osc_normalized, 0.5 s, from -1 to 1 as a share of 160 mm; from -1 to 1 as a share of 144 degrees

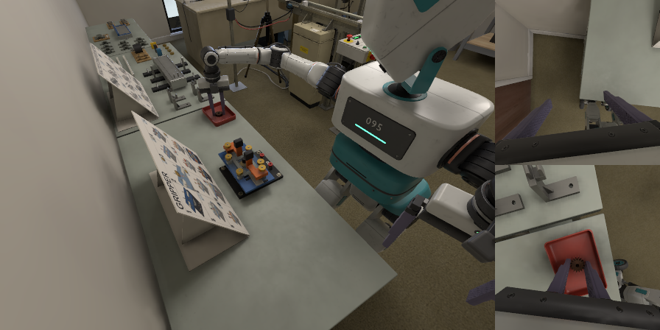R 339 -621 21, 0 0 -100, -91 42 0, 35. L 346 293 207, 0 0 -100, 23 -97 0, 128. Base. Camera 684 266 651, -32 -60 -73, -85 52 -5

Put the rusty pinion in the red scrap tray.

[0.000, 0.000, 0.031, 0.000, 0.000, 0.000, 0.22, 0.000, 0.000, 0.000, 0.000, 0.000, 0.000, -1.00, 0.000, 0.000, 0.000]
